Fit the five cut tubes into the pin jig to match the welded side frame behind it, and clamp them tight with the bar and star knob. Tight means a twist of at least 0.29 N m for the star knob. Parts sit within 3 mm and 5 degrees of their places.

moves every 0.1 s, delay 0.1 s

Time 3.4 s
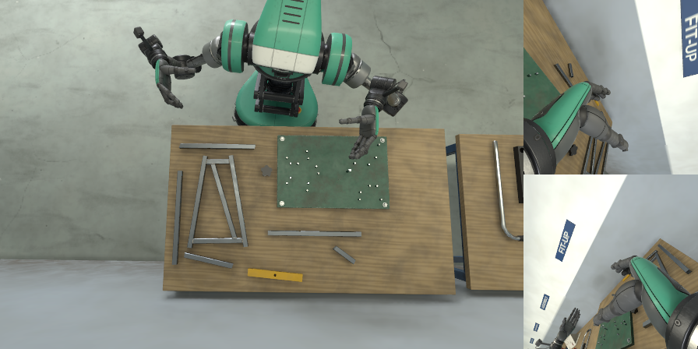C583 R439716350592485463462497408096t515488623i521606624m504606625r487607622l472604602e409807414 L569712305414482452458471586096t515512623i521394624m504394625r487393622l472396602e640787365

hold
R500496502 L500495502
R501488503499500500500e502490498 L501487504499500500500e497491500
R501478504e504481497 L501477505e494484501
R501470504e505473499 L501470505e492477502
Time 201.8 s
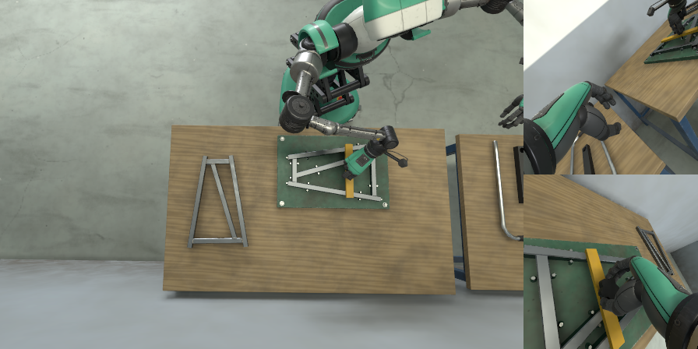C583 R590780291498600500425499434038t514520624i524572625m507573626r490543556l478542551e529717326 L731758337482591463540542582037t515479624i523428626m506427626r490459566l479460559e721737449

Rt503517497i498493499m500490498
R499499501t502519496i498492498m500490497
Rt501514498i499494499m500493498
R500499501500498500500t500504499i500498499m500498499
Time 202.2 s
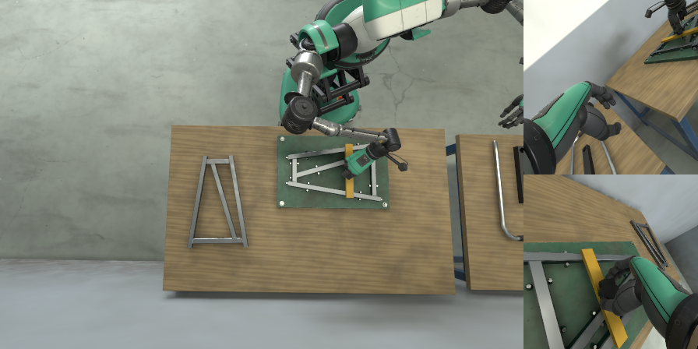C583 R590780291498600501422499438039t515519624i524572625m507573626r490543556l478542551e530717326 L731758337482591463540542581037t515479624i523428626m506427626r490459566l479460559e721737449

R499499501500495500500t499500500i501500500m500501500
R499499501500489500500t500499500i500501500m500501500
R499499501500480500500t499499500i500502500m500502500
R499500501500464500500t499498500i500502500m500502500e471501510
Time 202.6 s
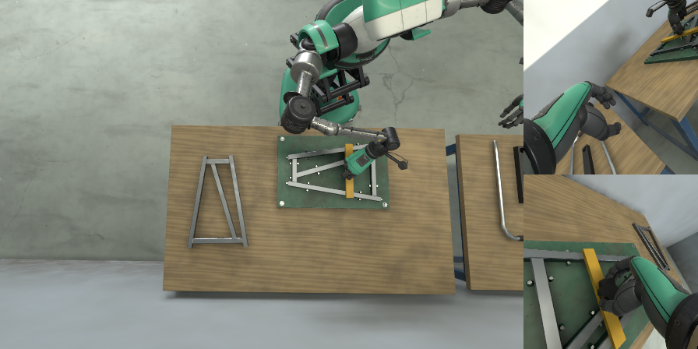C583 R590780291498600501429499430043t515517625i524574625m507575626r490543556l478542551e527718327 L731758337482591463540542581037t515479624i523428626m506427626r490459566l479460559e721737449

R499500501501450499500t499495500i500506500m500506500r500499502l500499501
R499500501501443499500t500493500i500508500m500508499r500498504l500499504e450512521
R499500501501442499500t500495500i499507500m500506499r500499503l500499503
R499500501501442499500i499503500r500499506l501499505
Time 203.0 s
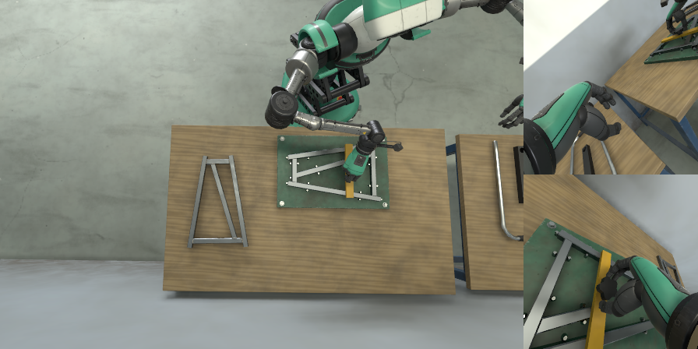C583 R590780292498600501478501402052t514513625i524580626m507580626r490542558l478541552e514720332 L731758337482591463540542581037t515479624i523428626m506427626r490459566l479460559e721737449

R499500500501442499500e461521525
R499500500500445499500t501500500r500500504l500500503
R499499499500448498500r500500502l500500502
R498500499501450498500r500500502
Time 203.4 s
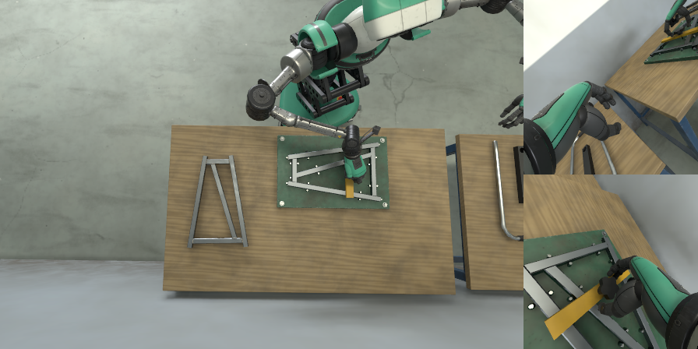C583 R590780292497600501554503416058t515510625i523583625m507583625r490541563l478540557e498727341 L731757337482591462540542581037t515479624i523428626m506427626r490459566l479460559e721737449

R499499498501450498500
R500500498501450499500l501500501
R500500498501449499500r500499501
R501499499501455499500
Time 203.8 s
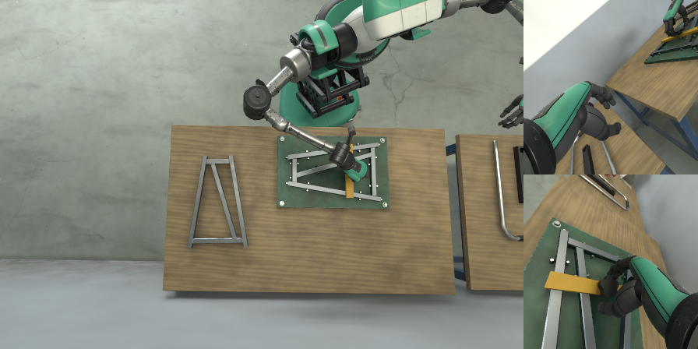C583 R589781292497600500596503471058t515510625i523583625m507583625r490541565l478540558e497731341 L731757337482591463540542581037t515479624i523428626m506427626r490459566l479460559e721737449

R501499499501473498500l500499501
R501499500
hold
hold
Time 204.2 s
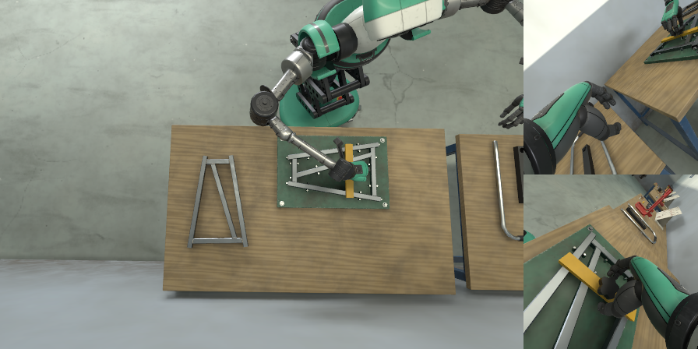C583 R589780292498600501599501512058t515510625i523583625m507583625r490540566l478539560e502732336 L731758337482591463540542582037t515479624i523428626m506427626r490459566l479460559e721737449

Rt500502500i500499500m500498500
Rt500507500i500493500m500493500
Rt500512500i500488500m500488500
Rt500512500i500488500m500488500
